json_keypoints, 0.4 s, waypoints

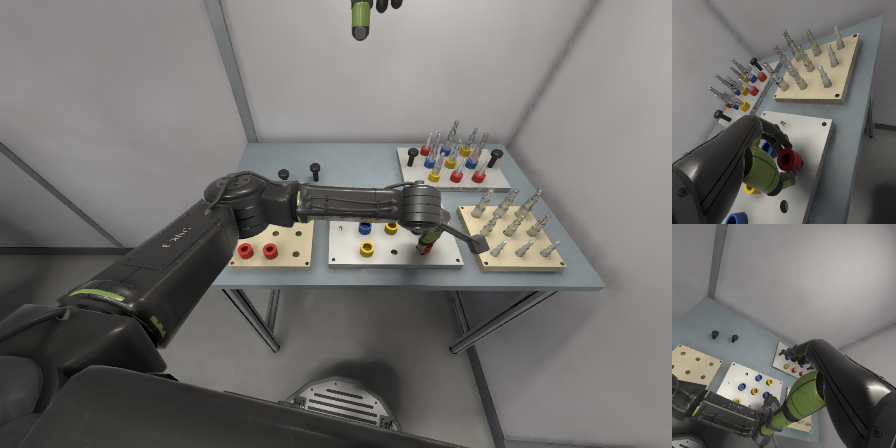R 424 41 495, 0 0 -100, 100 0 0, 96, tips 15 -12 123, 21 106 124, 4 106 125, -13 107 122, -28 104 102. L 474 -137 63, 1 -1 -100, -86 52 -1, 27, tips 15 -23 124, 24 -66 125, 6 -65 126, -10 -43 56, -22 -42 51. Base. Camera 99 13 551, 62 12 -77, 18 -98 0
{"right": {"points": [424.5, 40.9, 615.0, 366.4, 40.9, 495.1, 482.4, 40.9, 495.0], "thumb": [15.0, -12.0, 123.1], "index": [21.1, 105.6, 124.2], "middle": [4.0, 106.3, 125.3], "ring": [-12.5, 106.7, 121.6], "little": [-28.1, 104.4, 102.2]}, "left": {"points": [473.3, -136.0, 182.8, 454.0, -124.5, 62.6, 494.1, -148.8, 63.0], "thumb": [14.5, -23.5, 124.2], "index": [24.1, -65.6, 125.1], "middle": [6.3, -65.0, 125.7], "ring": [-10.1, -42.6, 55.6], "little": [-21.9, -41.7, 51.0]}, "base": [0.0, 0.0, 0.000]}

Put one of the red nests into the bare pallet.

{"right": {"points": [424.5, 41.6, 615.0, 366.4, 41.6, 495.0, 482.4, 41.5, 495.0], "thumb": [14.9, -12.0, 123.1]}, "left": {"points": [473.2, -136.5, 177.6, 459.9, -128.7, 57.5, 488.0, -145.7, 57.7], "thumb": [15.7, -39.1, 120.4], "index": [23.0, -58.7, 123.2], "middle": [6.0, -57.0, 122.6], "ring": [-10.4, -42.3, 56.0], "little": [-21.6, -41.8, 51.2]}, "base": [0.2, -0.3, 0.000]}
